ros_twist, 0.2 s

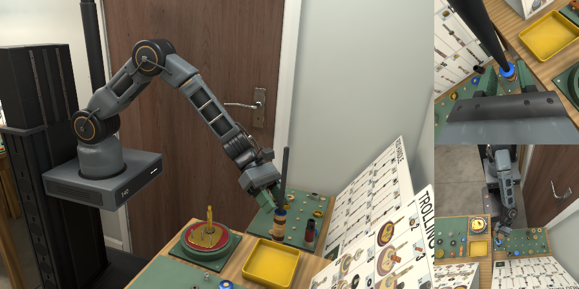R 664 -63 144, 69 -45 -56, -55 -84 0, 40. Base. Camera 761 -742 567, -33 87 -37, 93 36 1

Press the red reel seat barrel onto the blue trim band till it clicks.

twist: {linear: {x: -0.158, y: 0.118, z: -0.031}, angular: {x: 0.00, y: 0.00, z: 0.00}}
gripper: {position: 0.035}
cmd_vel: {linear: {x: 0.000, y: 0.000}, angular: {z: 0.00}}
